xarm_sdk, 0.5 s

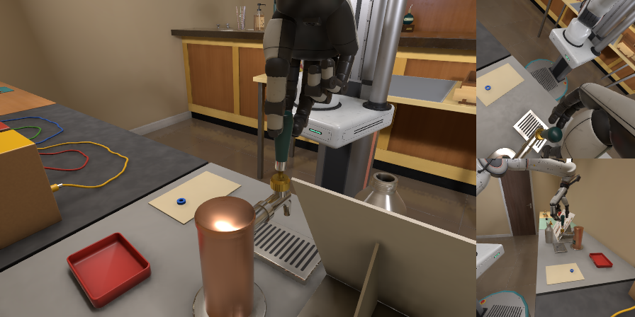R 581 349 265, 29 12 -95, -86 -40 -31, 44, tips 22 34 177, 34 99 178, 9 99 178, -14 57 93, -30 55 84. Base. Camera 888 642 415, -54 -71 -45, -79 61 -2
arm.set_servo_cartesian([580.7, 348.9, 264.7, -161.7, -0.7, -65.6])
arm.set_gripper_position(272)
arm.move_thumb(21.6, 33.9, 176.6)
arm.move_index(33.7, 98.5, 177.8)
arm.move_middle(9.2, 99.0, 177.9)
arm.move_ring(-14.3, 57.1, 93.4)
arm.move_little(-30.4, 55.3, 84.3)
base.move(0.0, 0.0, 0.0)

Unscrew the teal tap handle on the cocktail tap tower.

arm.set_servo_cartesian([579.4, 349.2, 264.3, -162.1, -0.1, -86.4])
arm.set_gripper_position(273)
arm.move_thumb(21.6, 33.3, 176.6)
arm.move_index(33.7, 98.4, 177.8)
arm.move_ring(-14.4, 57.3, 93.7)
arm.move_little(-30.2, 55.5, 83.6)
base.move(-0.1, -0.1, 0.0)
